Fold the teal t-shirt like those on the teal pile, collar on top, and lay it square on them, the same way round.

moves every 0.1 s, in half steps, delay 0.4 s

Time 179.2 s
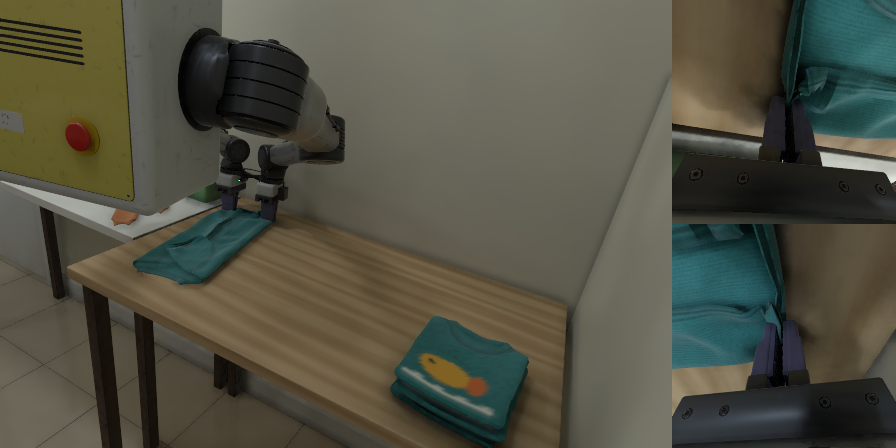C524 R469634553498600495528506596004e501556487 L437635562497599490472490405004e381551522

R497492483 L493494483499498502500
R495478473 L490478475
R494466471 L489466472
R493460477 L493458477
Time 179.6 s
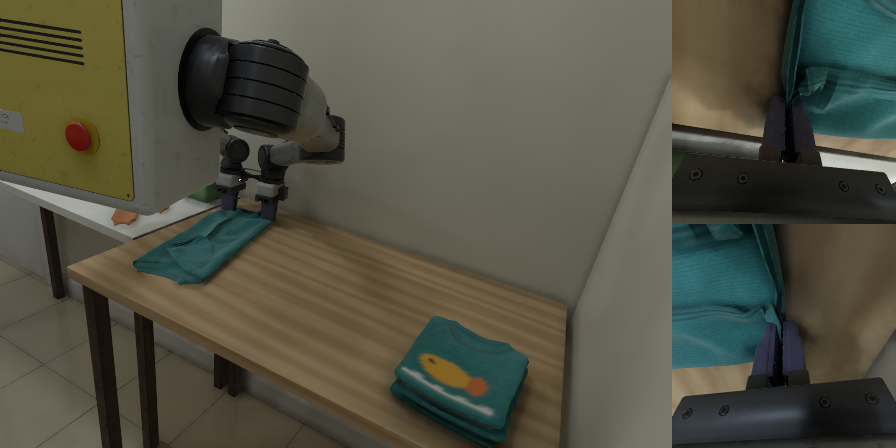C524 R469634553498600495528506596004e501556487 L437635562498599490471490405004e381551522

R493456477 L493456477
R492460471 L493458472
R492462470 L491460469500500500500e469464509
R492462470500500500500e530470497 L491460469503500499500
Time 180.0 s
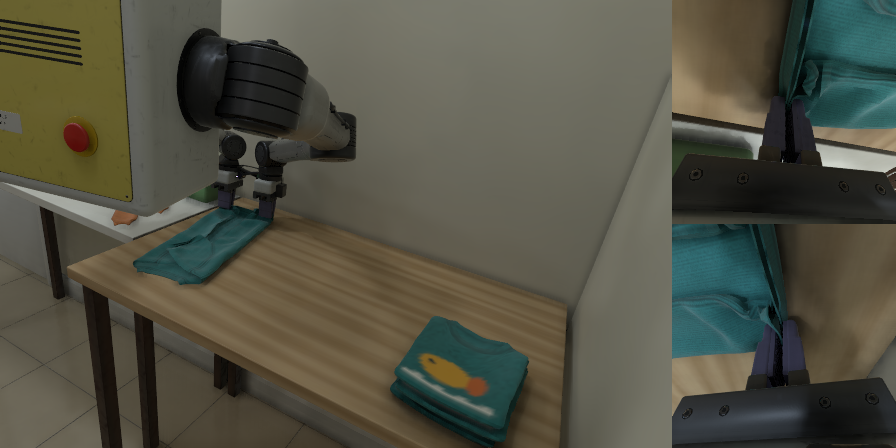C524 R468629548499600494528506596004e507553487 L436630557497599490472490404004e376548524

R492460470503500499500 L490460471
R491460469 L491462469503500499500
R491466464501500498500 L490466466503500499500
R491466464503500499500 L491466464503500499500
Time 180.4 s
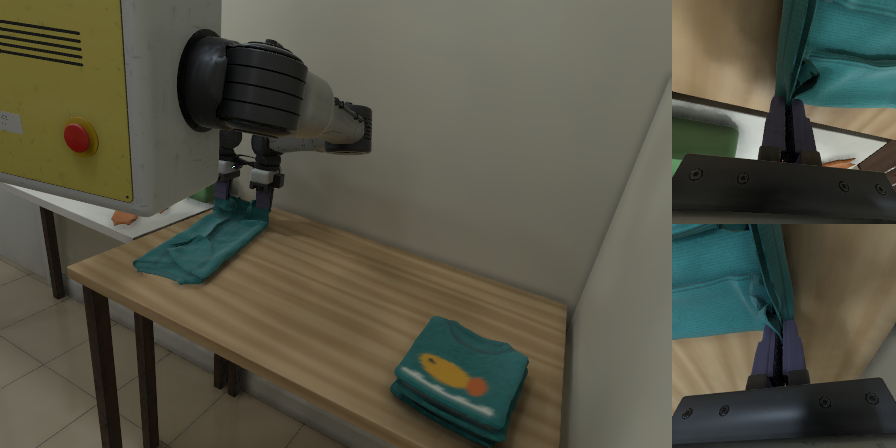C524 R466620542499600494528506596004e515548486 L434621552497600491472490404004e369541526

R488464465 L491466464504500500500
R490466466503500499500 L489466463504500500500
R489468463503500499500 L487468463504500497500
R488470461503500499500 L487470463504500497500
